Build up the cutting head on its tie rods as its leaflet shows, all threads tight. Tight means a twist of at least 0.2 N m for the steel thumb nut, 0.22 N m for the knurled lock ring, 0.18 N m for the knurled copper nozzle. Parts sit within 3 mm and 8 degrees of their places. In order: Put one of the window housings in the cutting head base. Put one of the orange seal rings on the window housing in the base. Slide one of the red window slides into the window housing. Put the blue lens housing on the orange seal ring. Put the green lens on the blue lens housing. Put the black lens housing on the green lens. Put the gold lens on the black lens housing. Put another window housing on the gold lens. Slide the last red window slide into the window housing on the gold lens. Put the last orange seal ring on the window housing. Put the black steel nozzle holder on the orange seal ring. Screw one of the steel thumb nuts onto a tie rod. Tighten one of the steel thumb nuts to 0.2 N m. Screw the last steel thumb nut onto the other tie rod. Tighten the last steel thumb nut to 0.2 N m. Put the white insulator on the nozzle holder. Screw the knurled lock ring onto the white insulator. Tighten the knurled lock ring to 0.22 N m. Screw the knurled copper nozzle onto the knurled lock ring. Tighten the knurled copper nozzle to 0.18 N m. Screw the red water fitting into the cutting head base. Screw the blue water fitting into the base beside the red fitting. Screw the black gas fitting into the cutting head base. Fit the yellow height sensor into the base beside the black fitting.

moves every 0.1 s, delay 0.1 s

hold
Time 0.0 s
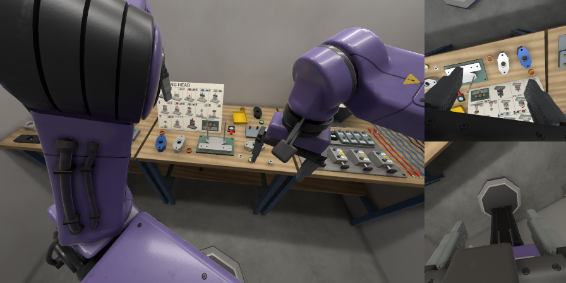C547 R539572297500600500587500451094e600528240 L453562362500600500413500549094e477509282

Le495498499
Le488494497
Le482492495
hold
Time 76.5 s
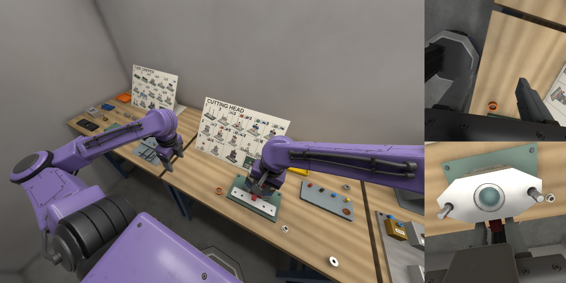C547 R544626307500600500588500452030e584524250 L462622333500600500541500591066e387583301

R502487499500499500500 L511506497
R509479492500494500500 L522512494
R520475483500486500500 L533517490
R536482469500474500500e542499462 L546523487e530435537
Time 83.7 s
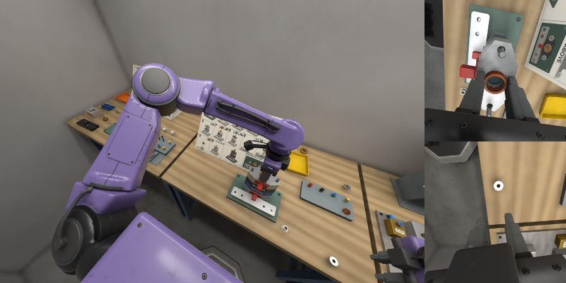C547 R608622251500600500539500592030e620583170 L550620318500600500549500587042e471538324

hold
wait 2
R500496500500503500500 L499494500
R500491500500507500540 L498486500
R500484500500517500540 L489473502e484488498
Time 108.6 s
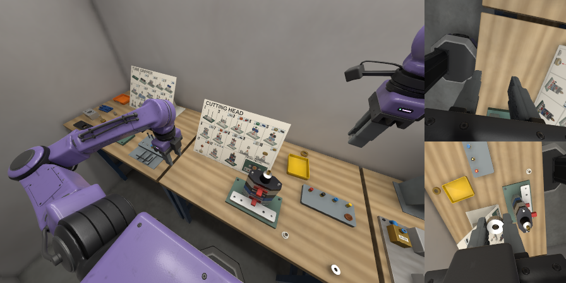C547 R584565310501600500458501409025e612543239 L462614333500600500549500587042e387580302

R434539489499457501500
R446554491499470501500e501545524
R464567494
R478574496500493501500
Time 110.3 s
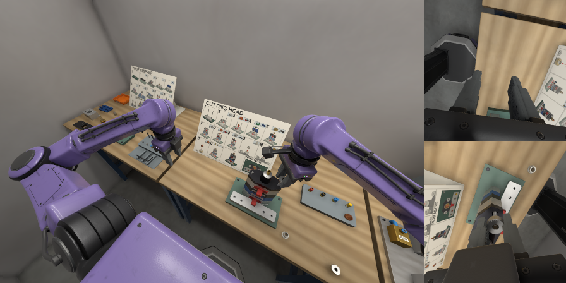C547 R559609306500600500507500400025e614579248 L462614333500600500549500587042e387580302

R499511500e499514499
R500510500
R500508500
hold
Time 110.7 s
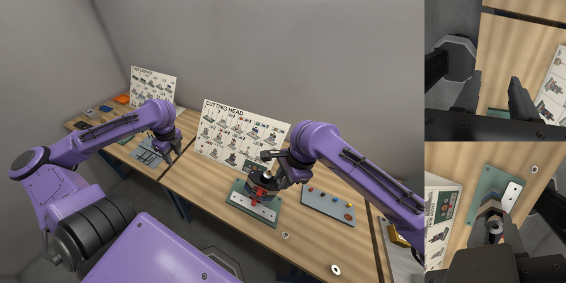C547 R559613306500600500507500400025e614584248 L462615333500600500549500587042e387581302

hold
hold
R500501500500525500500
R500501500500550500500e505482497
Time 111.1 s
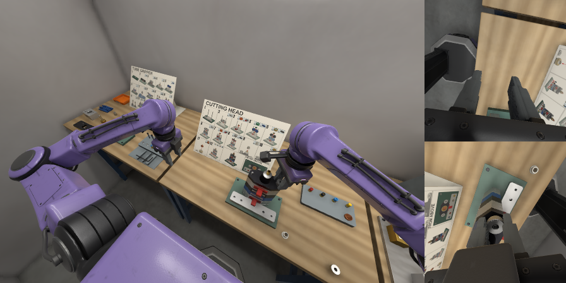C547 R559613306500600500503500400025e614583248 L462615333500600500549500587042e387581302

R500501500500570500500
R500501500500575500500e505473496
R500501500500576500500
R500501500500577500500e504473494
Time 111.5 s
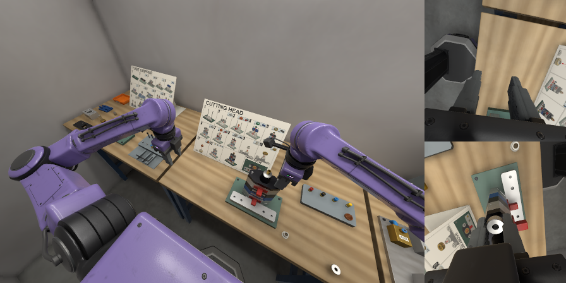C547 R559613306500600500428500431025e616574246 L462614333500600500549500587042e387580302

R500501500500577500500
R500501500500576500500e501473495
R500501499500576500500
R500501499500576500500e498474496
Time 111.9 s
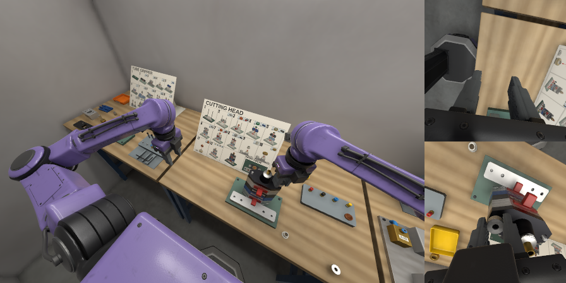C547 R559613306500600500401500513025e616564245 L462614333500600500549500587042e387580302

R500501499500576500500
R500501499499576500500e496475497
R500501499499576500500
R500501499500576500500e494474496
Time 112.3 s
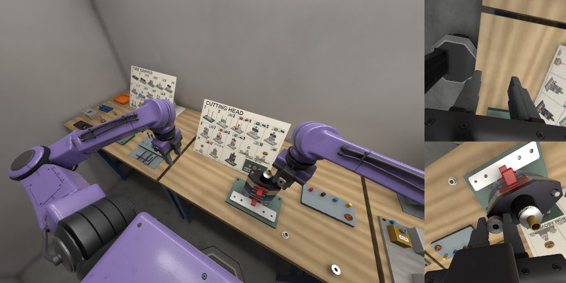C547 R559613306500600500447500585025e615555243 L462614333500600500549500587042e387580302

R500501499500576500500
R500501499500576500500e491474496
R499501499500577500500
R499501499500577500500e488473497
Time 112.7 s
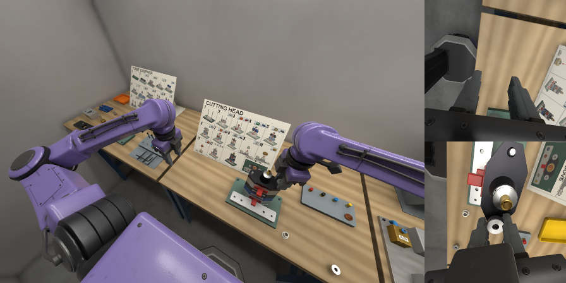C547 R559613306500600500533500594025e612546242 L462614333500600500549500587042e387580302

R499501499500576500500
R499501499499576500500e484472497
R499501500499576500500
R499501500500576500500e480472497
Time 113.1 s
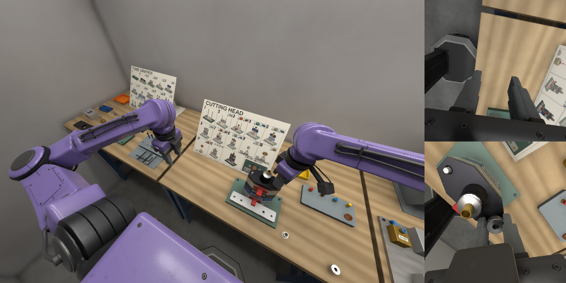C547 R559613306500600500594500533025e606536241 L462614333500600500549500587042e387580302

R499501500500576500500
R499500500500576500500e476472496
R500500500500576500500
R500500500500576500500e470473496
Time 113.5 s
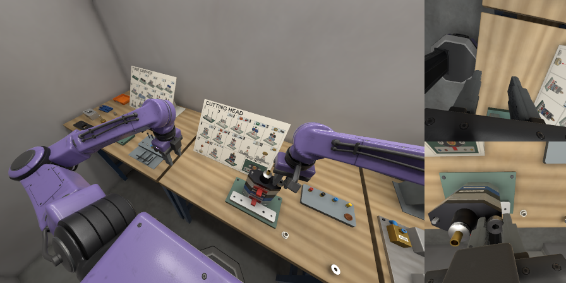C547 R559613306500600500585500448025e598526239 L462614333500600500549500587042e387580302

R500500500500576500500
R500500500500576500500e465475497
R500500500500576500500
R500500500500572500500e463480498
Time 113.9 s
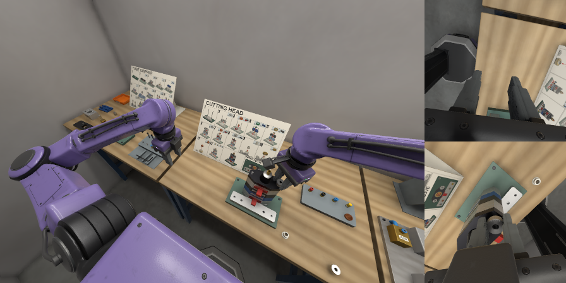C547 R559614306500600500513500401025e587517238 L462614333500600500549500587042e387580302

R500500500500551499500
R500500500500527499500
hold
hold
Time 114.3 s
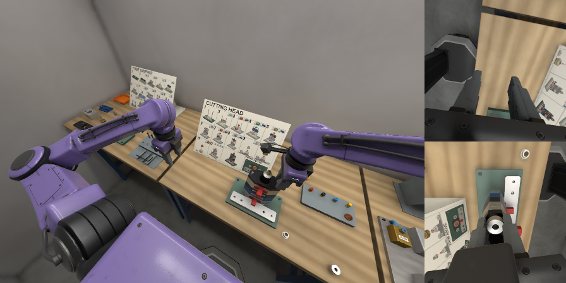C547 R559613306500600500468500405025e579514238 L462614333500600500549500587042e387580302

R500500500500500500500
R500500500500500500510
R500500500500500500506
hold
hold
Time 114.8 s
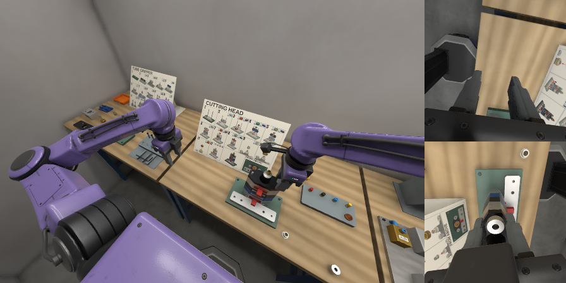C547 R559614306500600500468500405031e579514238 L462614333500600500549500587042e387580302

R500500499500496500500
R500500499500477500500
R500500499500454500500e527512501
R501500500500437500500
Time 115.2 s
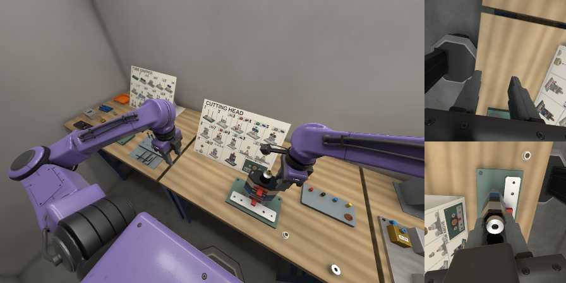C547 R559613306500600500489500401031e583515238 L463614333500600500549500587042e388580302

R501500500500430500500e539523503
R501500501500429500500
R500500500500429500500e534527503
R500500500500429500500
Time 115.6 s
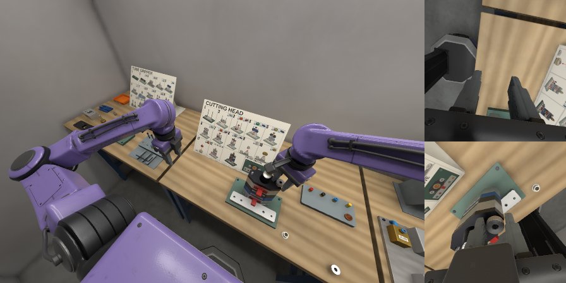C547 R559614306500600500565500424031e595523239 L462614333500600500549500587042e387581302

R500500500500429500500e529528504
R500500500500429500500
R500500500500429500500e524529504
R500501500500429500500
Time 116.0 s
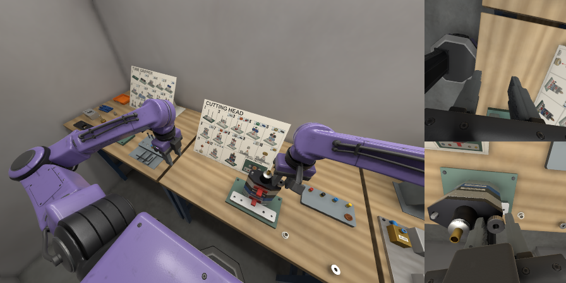C547 R559614306500600500600500497031e604532240 L462615333500600500549500587042e387581302

R500501500500429500500e519530504
R500500500500429500500
R500500500500429500500e515528504
R500500500500429500500
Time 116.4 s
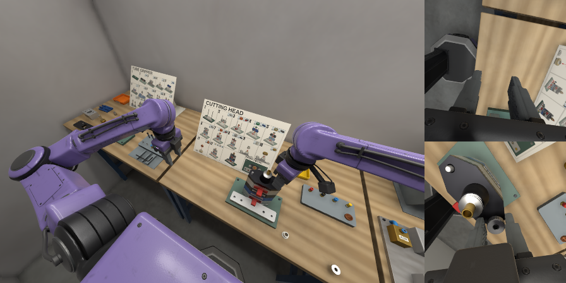C547 R559613306500600500569500572031e610541241 L462614333500600500549500587042e387580302

R500500500500429500500e512528505
R500500500500429500500
R500500500500429500500e510529504
R500501500500429500500
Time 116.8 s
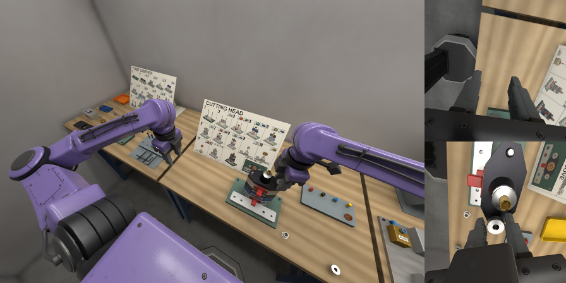C547 R559614306500600500493500600031e613551243 L462615333500600500549500587042e387581302

R500501499500429500500e507529504
R500500500500428500500
R500500500500428500500
R500500500500429500500e503526504
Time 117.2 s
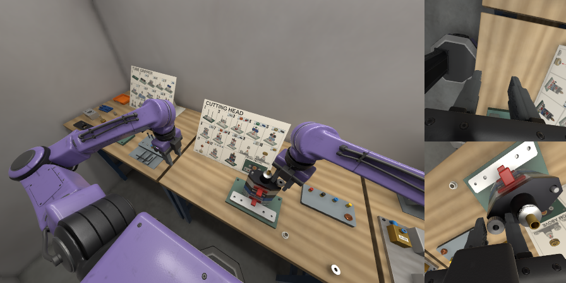C547 R559614306500600500421500562031e615559244 L462614333500600500549500587042e387580302

R500500499500429500500
R500500499500429500500
R500500500500429501500e501526503
R500501500500429501500
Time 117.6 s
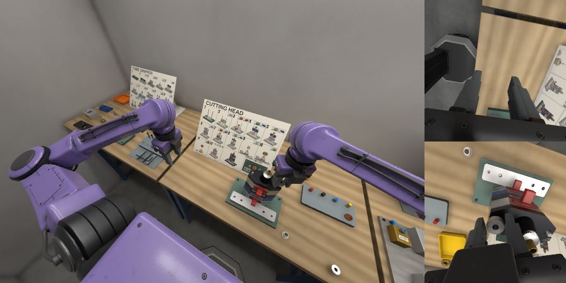C547 R559613306500600500401500483031e616567245 L462614333500600500549500587042e387580302

R500501500500429501500e498531504
R500500500501429500500
R500500500501428500500
R500500500500428500500e494527505
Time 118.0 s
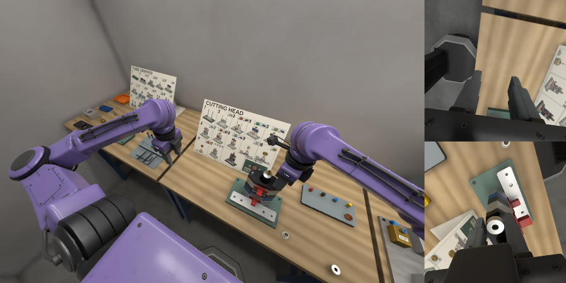C547 R559613306500600500446500416031e615577246 L462614333500600500549500587042e387580302

R500500500500432500500
R500500500500452500500
hold
hold
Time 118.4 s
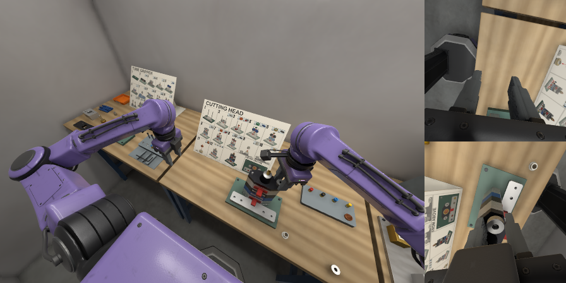C547 R559614306500600500506500400031e614584247 L462615333500600500549500587042e387581302

R500500500500499499482
hold
hold
hold
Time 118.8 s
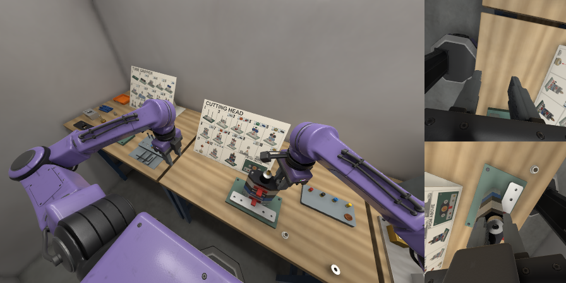C547 R559614306500600500507500400025e614584248 L462615333500600500549500587042e387581302

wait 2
R500500500500525500500
R500500500500549500500e504482498
R500500500500570500500
R500501500500575500500e505474496
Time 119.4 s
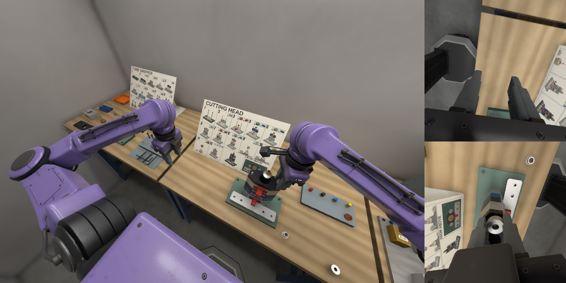C547 R559614306500600500464500407025e615579247 L462614333500600500549500587042e387581302

R500501500500576500500
R500501500500576500500e503472495
R500501500500576500500e502472495
R500501500500576500500
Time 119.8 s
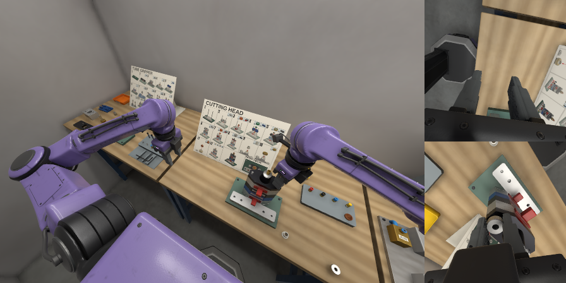C547 R559613306500600500405500469025e616569246 L462614333500600500549500587042e387580302

R500501500500576500500e499475497
R500501500500576500500
R500501500499576500500e497474497
R500501500500576500500
